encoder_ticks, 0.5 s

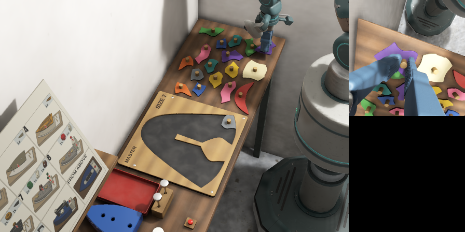R joints 25 25 138 0 17 -27, 349 -152 54, -1 0 -100, -4 100 0, 13. Torso joints 173. Camera 76 1197 1336, 28 -56 -78, -92 -39 -5
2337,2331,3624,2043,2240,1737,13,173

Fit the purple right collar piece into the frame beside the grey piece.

2207,2325,3638,2068,2232,1630,9,173
